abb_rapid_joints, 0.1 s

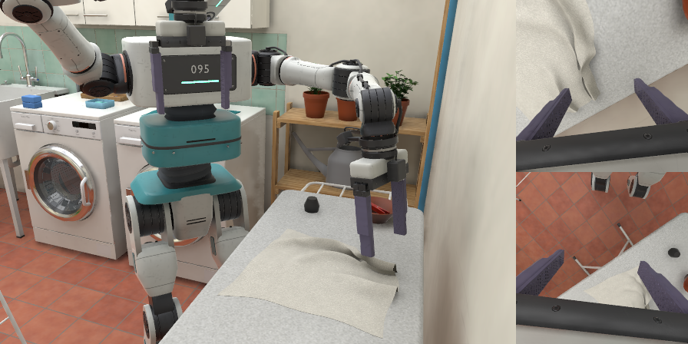R joints 129 27 -94 101 -53 97 -105, 363 -83 1165, 0 0 -100, 0 100 0, 128. L joints 89 19 -89 51 80 -84 51, 660 201 938, 17 7 -98, -33 95 1, 109. Torso joints 372. Camera 1225 -338 1345, -85 40 -35, 42 91 1
T_ROB_R: MoveAbsJ [128.9,27.3,-93.5,101.2,-53.2,97.3,-104.7], vmax, fine, tool0;
T_ROB_R: g_MoveTo 128.0;
T_ROB_L: MoveAbsJ [89.1,19.0,-88.9,50.6,80.1,-83.9,51.1], vmax, fine, tool0;
T_ROB_L: g_MoveTo 108.7;
Set_torso [371.8];

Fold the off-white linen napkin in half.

T_ROB_L: MoveAbsJ [89.0,14.3,-89.4,45.6,77.1,-83.7,62.0], vmax, fine, tool0;
T_ROB_L: g_MoveTo 68.7;
